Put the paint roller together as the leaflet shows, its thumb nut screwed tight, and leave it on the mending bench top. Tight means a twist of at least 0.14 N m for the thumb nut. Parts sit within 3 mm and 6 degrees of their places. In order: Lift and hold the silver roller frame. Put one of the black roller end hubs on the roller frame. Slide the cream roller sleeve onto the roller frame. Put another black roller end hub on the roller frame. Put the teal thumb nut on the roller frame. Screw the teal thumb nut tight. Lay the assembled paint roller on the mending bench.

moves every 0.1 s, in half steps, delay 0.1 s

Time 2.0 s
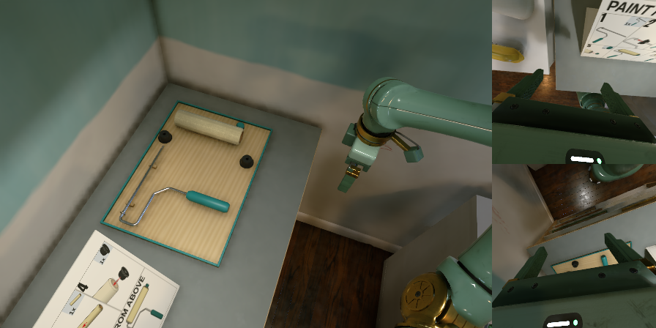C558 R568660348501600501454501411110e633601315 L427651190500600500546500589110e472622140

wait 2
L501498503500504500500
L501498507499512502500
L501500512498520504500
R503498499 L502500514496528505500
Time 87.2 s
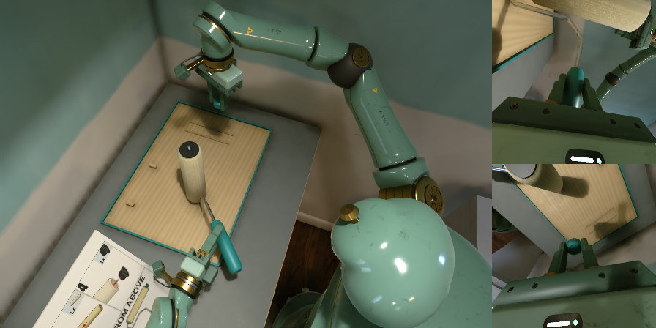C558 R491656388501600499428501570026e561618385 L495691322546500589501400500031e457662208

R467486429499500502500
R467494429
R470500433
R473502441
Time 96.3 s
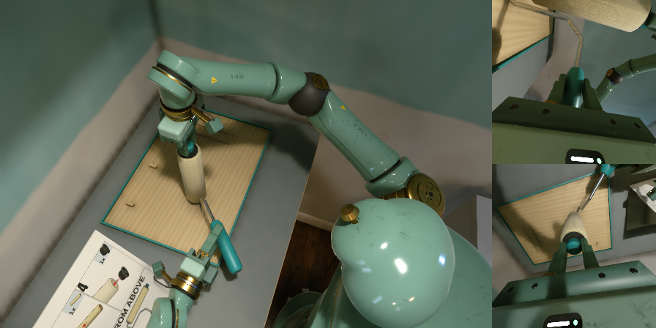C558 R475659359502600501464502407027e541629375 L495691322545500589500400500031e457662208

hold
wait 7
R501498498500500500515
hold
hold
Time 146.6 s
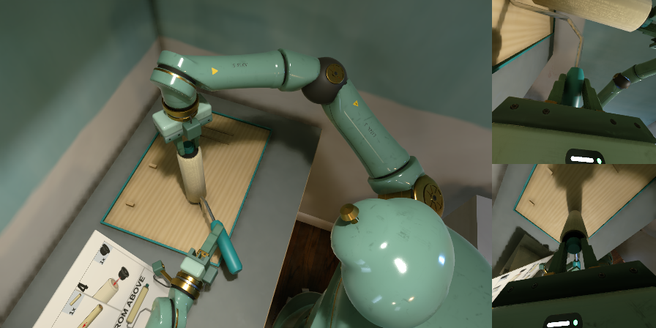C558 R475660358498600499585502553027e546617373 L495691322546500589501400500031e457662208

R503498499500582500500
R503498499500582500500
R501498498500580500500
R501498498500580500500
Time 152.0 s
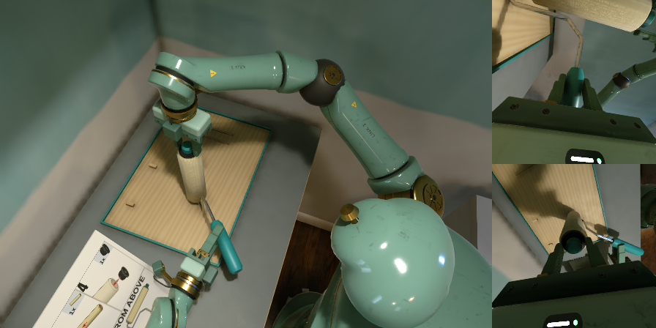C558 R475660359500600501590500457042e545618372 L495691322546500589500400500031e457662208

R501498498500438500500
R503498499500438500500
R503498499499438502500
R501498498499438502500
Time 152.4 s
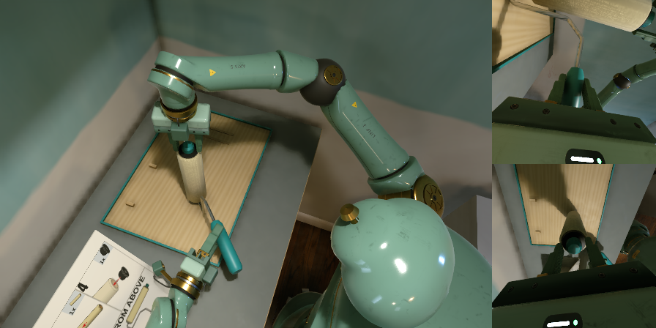C558 R475660358500600501600500502042e545617372 L495691322546500589500400500031e457662208

R500498500500438500500
R500500500500438500500
R501500498500438500500
R503498499500438500500
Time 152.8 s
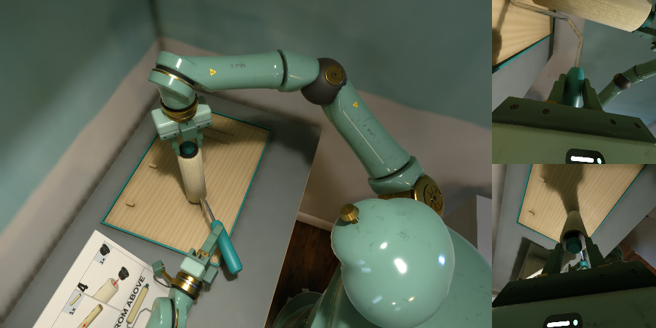C558 R475660358499600500588500547042e545617372 L495691322546500589500400500031e457662208

R503498499500438500500
R500498500500438500500
R500498500500438500500
R500498500500442500500
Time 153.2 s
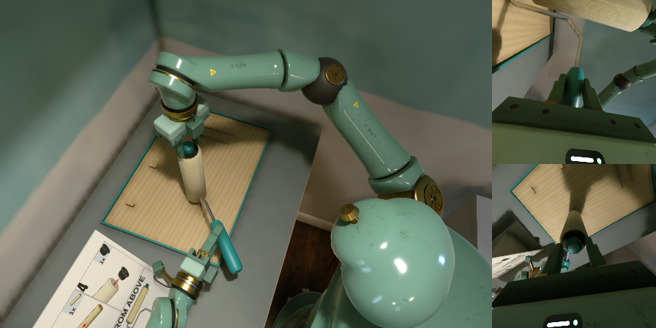C558 R475660358500600500558500581042e545616371 L495691322546500589500400500031e457662208

R503500499500462500500
hold
hold
hold
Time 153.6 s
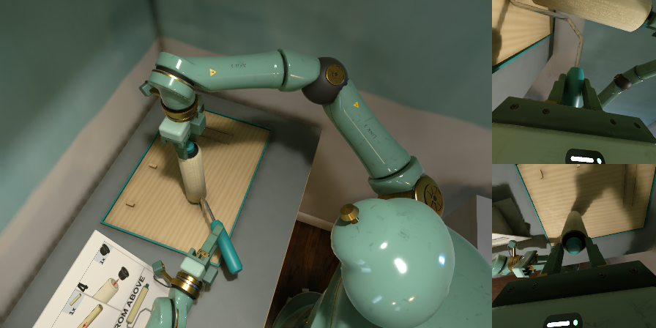C558 R475660358500600500533500594042e545616371 L495691322546500589500400500031e457662208

hold
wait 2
R500498500500500500495
hold
R501498498500500500495
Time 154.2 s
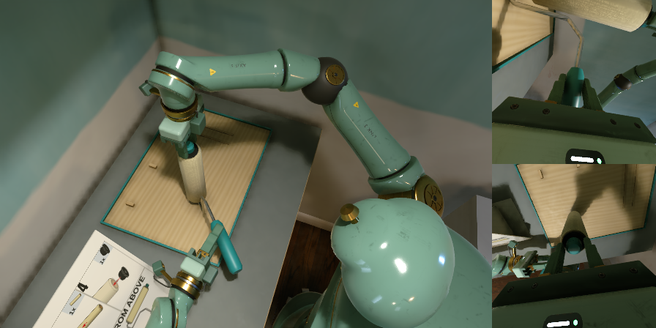C558 R475660358500600500533500594037e545616371 L495691322546500589500400500031e457662208

hold
R503498499500500500495
hold
R502498501500500500495
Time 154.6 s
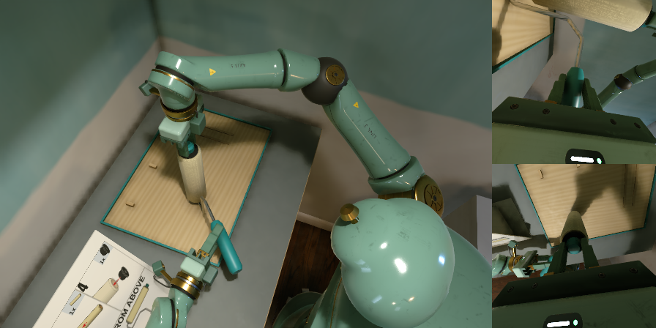C558 R475660358500600500533500594027e545616371 L495691322546500589501400500031e457662208

hold
R501498498500500500495
hold
hold
hold
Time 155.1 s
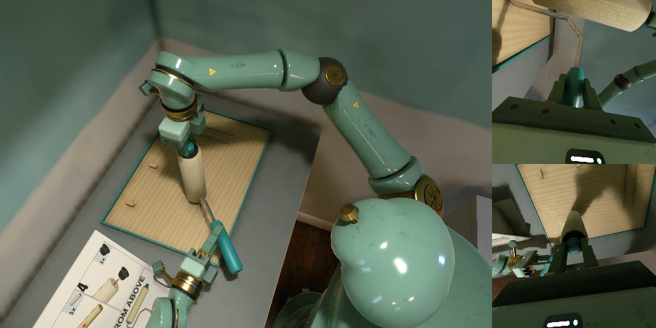C558 R475660358500600500533500594027e545616371 L495691322546500589500400500031e457662208

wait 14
R503500499500518500500
R502500501500550500500
R502500501500572500500
R500500500502580501500
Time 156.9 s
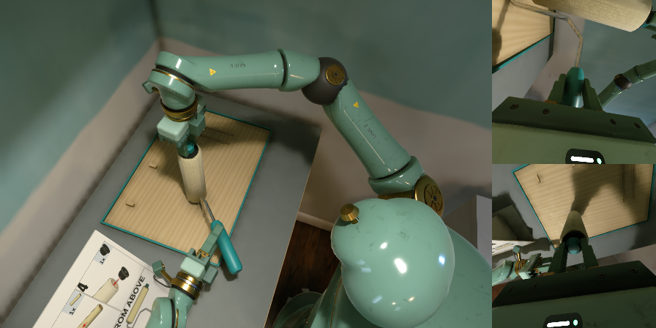C558 R475660358500600500542500591027e545616371 L495691322546500589501400500031e457662208

R501500498502580501500
R503500499500580500500
R502500501500582500500
R502500501500582500500
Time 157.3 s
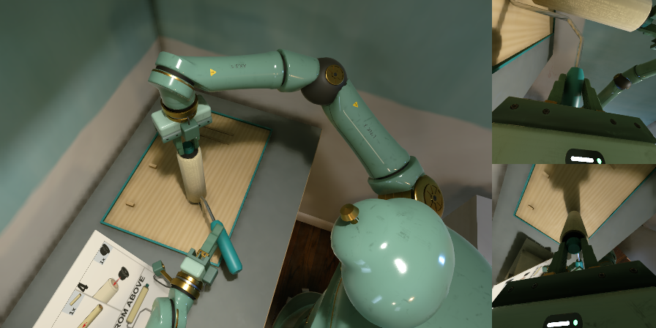C558 R475660358499600500589500546027e545617372 L495691322546500589500400500031e457662208

R503500499500580500500
R503500499500580500500
R503498499500582500500
R503498499501582498500
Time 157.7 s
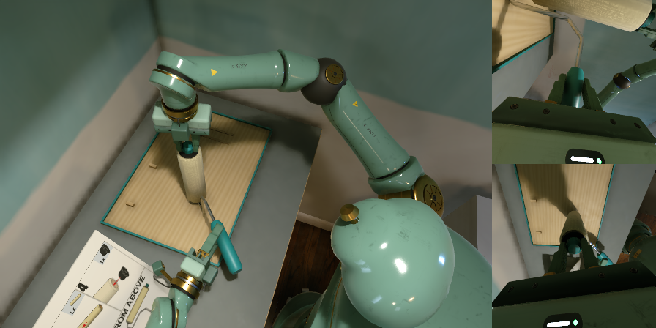C558 R475660358499600501599501488027e545617372 L495691322546501589501400500031e457662208

R503498499501580498500
R503498499500580500500
R503500499500580500500
R503500499500580500500
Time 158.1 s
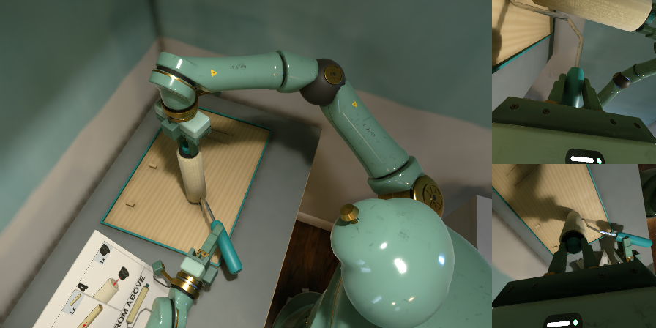C558 R475660359500600502575501434027e545618373 L495691322546500589501400500031e457662208

R501498498500582500500
R501500498498580499500
R503500499498580499500
R504498497500580500500
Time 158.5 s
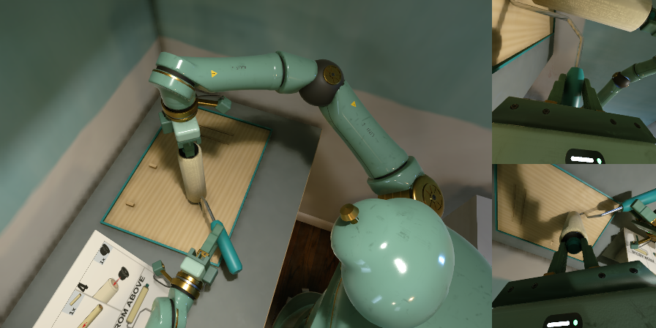C558 R475660359501600502525501403027e545619373 L495691322546500589501400500031e457662208

R503498499500580500500
R501498498500560500500
R501498498500528500500
hold
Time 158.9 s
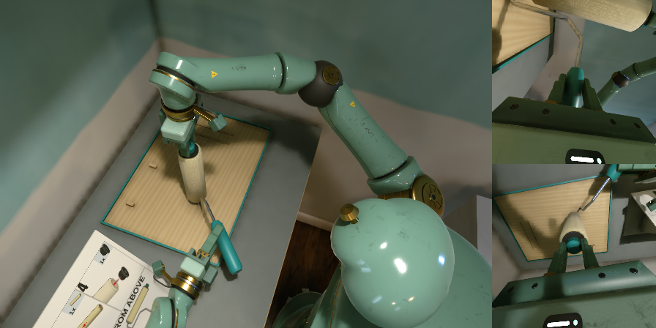C558 R475660359501600501471502404027e544620373 L495691322546500589501400500031e457662208

hold
R503498499498500499515
hold
hold
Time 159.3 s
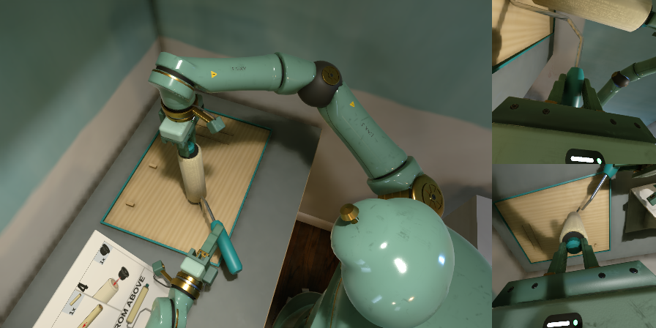C558 R475660359501600501468501405035e544620373 L495691322546500589501400500031e457662208

hold
hold
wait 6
R501500498500500500495
hold
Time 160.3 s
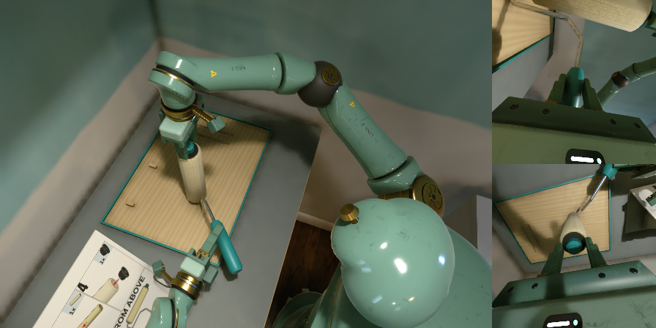C558 R475660359502600501468501405042e544620373 L495691322546500589500400500031e457662208

hold
R502498501502500501495
hold
R502498501500500500495
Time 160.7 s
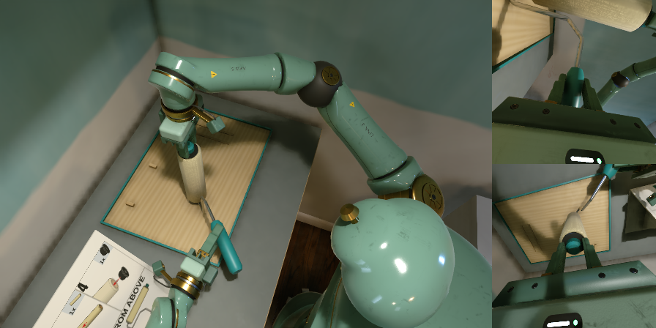C558 R475660359502600501468502405032e544620373 L495691322546500589500400500031e457662208

hold
R501498498500500500495
hold
R501498498499500502495
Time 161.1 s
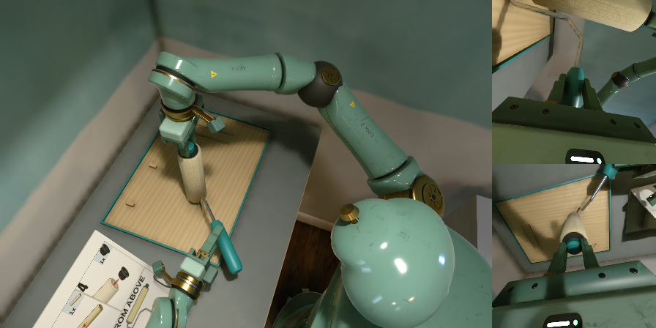C558 R475660359502600501468502405027e544620373 L495691322546500589500400500031e457662208

hold
hold
R501498498500500500500
hold
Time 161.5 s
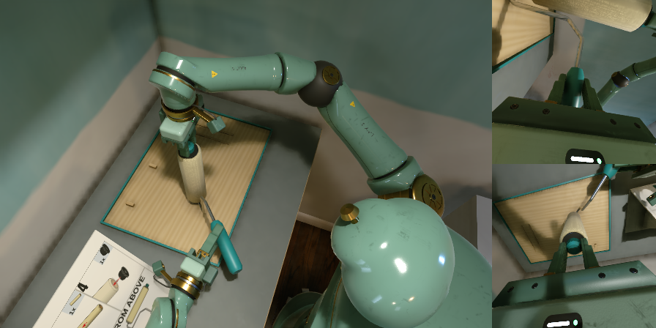C558 R475660359501600501468501405027e544620373 L495691322546500589501400500031e457662208

hold
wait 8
R503498499500500500515
hold
hold
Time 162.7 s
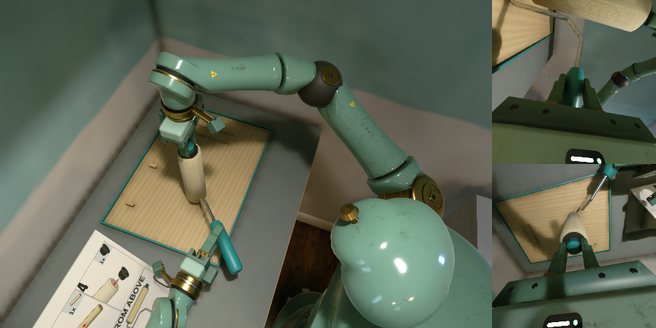C558 R475660359501600501468502405028e544620373 L495691322546500589500400500031e457662208

hold
R500500500
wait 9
R501498498500486500500
R501498498500462500500
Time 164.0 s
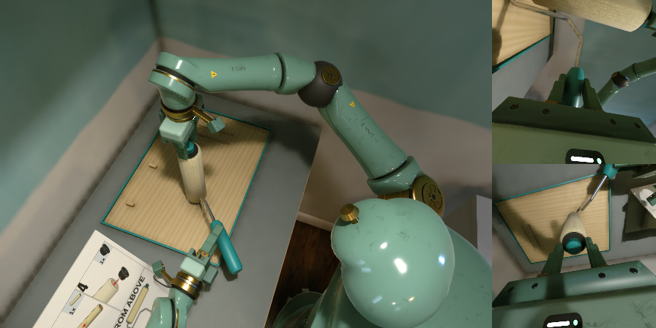C558 R475660359501600501468502405042e544620373 L495691322546500589500400500031e457662208

R502498501500444500500
R502498501500438500500
R501498498500436500500
R501498498500438500500
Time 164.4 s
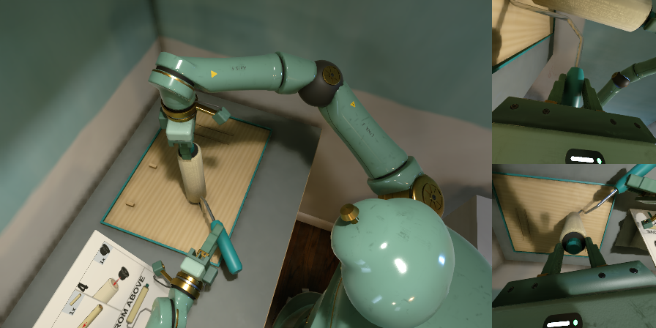C558 R475660359501600501504501400042e544619373 L495691322546500589501400500031e457662208

R501498498500438500500
R503500499500438500500
R503500499500438500500
R502498501500438500500
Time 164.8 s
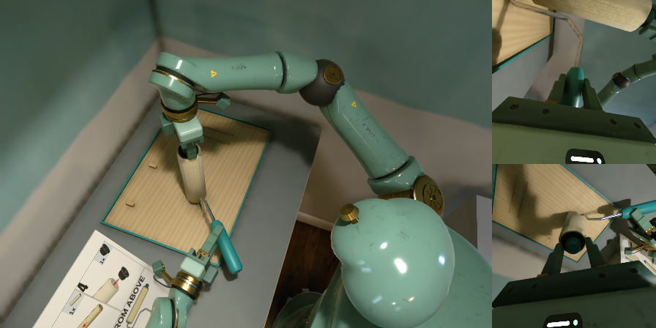C558 R475660359500600502548501412042e545618373 L495691322546500589501400500031e457662208

R500498500500438500500
R500498500498438499500
R500498500500436500500
R503498499500436500500
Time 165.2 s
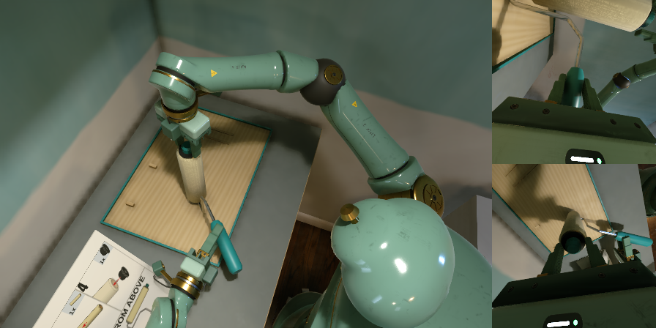C558 R475660358500600501582501443042e545618372 L495691322546500589500400500031e457662208

R503498499500438500500
R501500498500438500500
R500500500500438500500
R502498501500438500500
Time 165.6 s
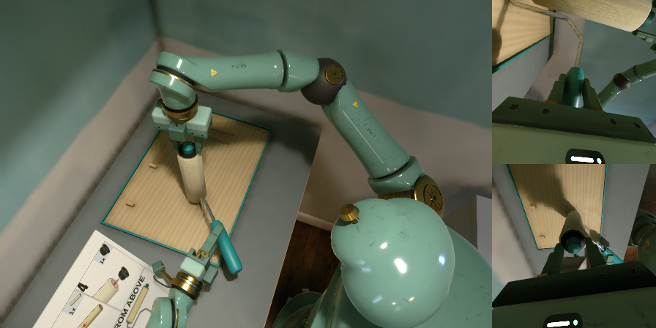C558 R475660358500600501598501481042e545617372 L495691322546500589501400500031e457662208

R503498499500438500500
R503498499500438500500
R501500498500438500500
R500500500500438500500
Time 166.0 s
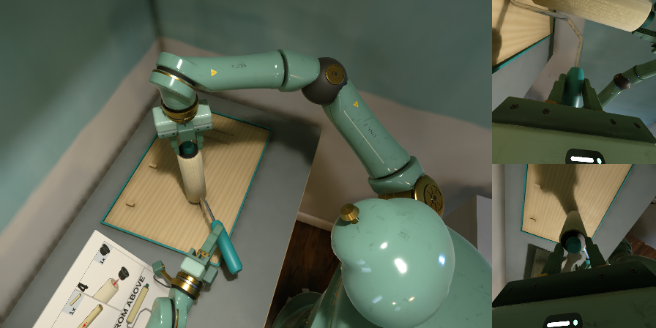C558 R475660358499600501595500532042e545616372 L495691322546500589501400500031e457662208

R500498500500438500500
R500498500498438499500
R501498498498438499500
R503498499500438500500
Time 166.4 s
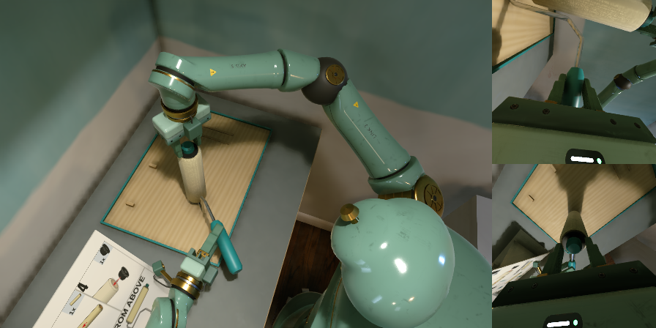C558 R475660358500600500570500571042e545616371 L495691322546500589500400500031e457662208

R503498499500438500500
R502498501500450500500
hold
R503498499499494502500
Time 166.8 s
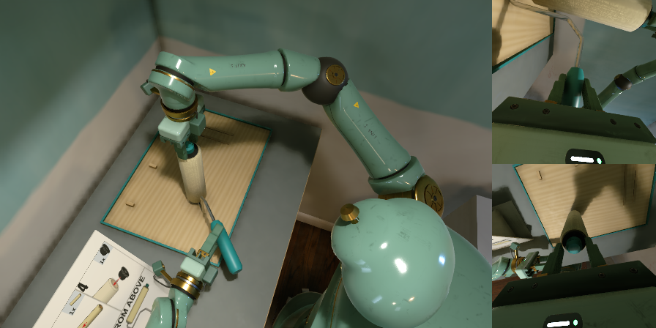C558 R475660358500600499534500594042e545615371 L495691322546500589501400500031e457662208

hold
hold
R500500500
hold
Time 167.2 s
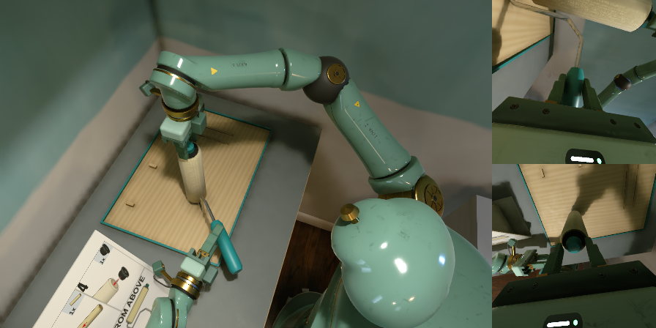C558 R475660358499600499531501595042e546615371 L495691322546500589501400500031e457662208

hold
hold
R501498498500500500495
hold
R501498498500500500495
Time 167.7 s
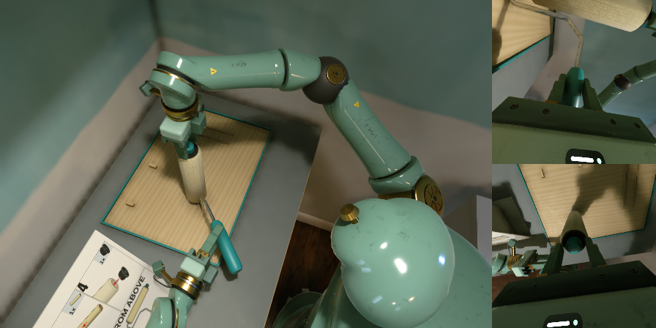C558 R475660358500600499531501595038e546616371 L495691322546500589500400500031e457662208

hold
R502500501500500500495
hold
R503500499500500500495
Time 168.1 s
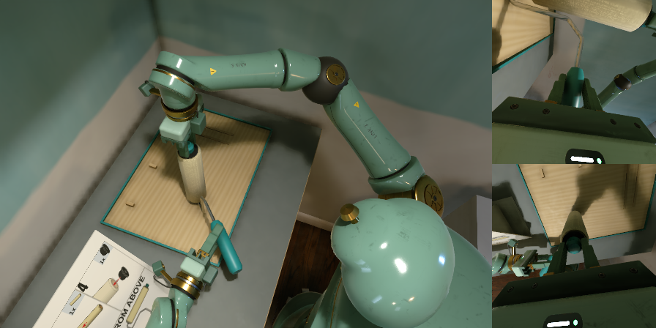C558 R475660358500600499531501595028e546616371 L495691322546500589500400500031e457662208

R501498498
hold
hold
R503498499500500500495
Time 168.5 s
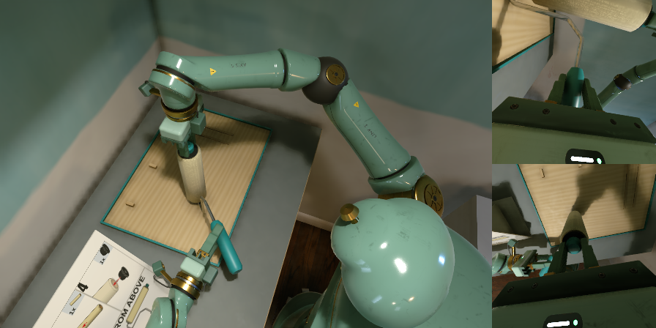C558 R475660358500600499531501595027e545616371 L495691322546500589500400500031e457662208

hold
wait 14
R501498498500508500500
R501498498500520500500
R503498499500528500500
